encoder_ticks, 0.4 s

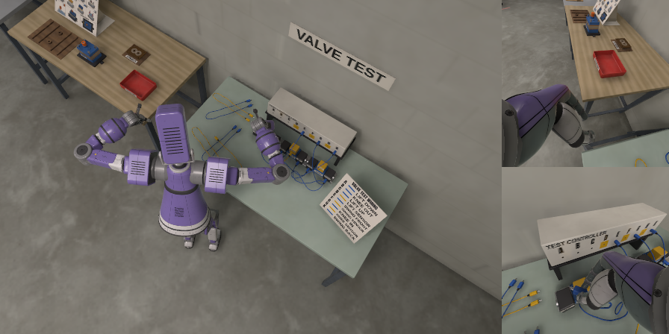R joints 44 74 -22 118 52 -87 114, 469 -379 233, 33 36 -87, 31 -91 -26, 1, tips 17 35 124, 16 58 125, 7 45 63, -10 43 56. L joints 46 85 -29 132 64 -76 127, 420 300 244, 30 -54 -79, -38 -82 42, 13, tips 15 -27 124, 15 -67 125, 7 -43 74, -10 -40 66. Torso joints 494. Base. Camera -686 -384 2198, 41 2 -91, 11 -99 2
2551,2891,1792,3391,2635,1063,3348,1,17,35,124,16,58,125,7,45,63,-10,43,56,2577,3012,1714,3547,2778,1187,3495,13,15,-27,124,15,-67,125,7,-43,74,-10,-40,66,494,0,0,2048

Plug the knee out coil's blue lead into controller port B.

2665,2723,1709,3282,2433,821,3574,0,19,58,115,20,37,116,7,45,63,-10,43,56,2576,3013,1714,3547,2778,1188,3495,13,15,-27,124,15,-67,125,6,-44,74,-10,-40,66,494,0,0,2048
